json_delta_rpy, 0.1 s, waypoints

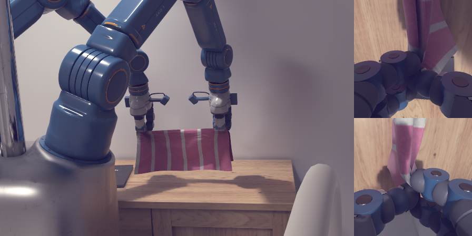R 487 -390 179, 26 0 -97, 97 0 26, 0, tips 0 -7 110, 17 7 113, -16 7 113. L 487 -153 178, 25 0 -97, -97 0 -25, 0, tips 0 5 109, 17 -3 111, -18 -7 113. Camera -969 -538 496, 96 19 -19, 18 -98 -5

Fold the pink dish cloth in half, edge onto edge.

{"right": {"position": {"x": 1.2, "y": 3.1, "z": 1.4}, "rotation": {"roll": 0.1, "pitch": -0.6, "yaw": 1.6}, "thumb": {"thumb_x": 0.0, "thumb_y": 8.2, "thumb_z": -6.9}, "index": {"index_x": -1.3, "index_y": -7.5, "index_z": -5.2}, "middle": {"middle_x": 1.2, "middle_y": -8.4, "middle_z": -6.2}}, "left": {"position": {"x": -4.9, "y": 2.9, "z": 1.5}, "rotation": {"roll": 0.1, "pitch": -0.6, "yaw": 1.3}, "thumb": {"thumb_x": 0.0, "thumb_y": -7.9, "thumb_z": -6.7}, "index": {"index_x": -1.4, "index_y": 4.1, "index_z": -3.9}, "middle": {"middle_x": 2.9, "middle_y": 8.9, "middle_z": -6.2}}}
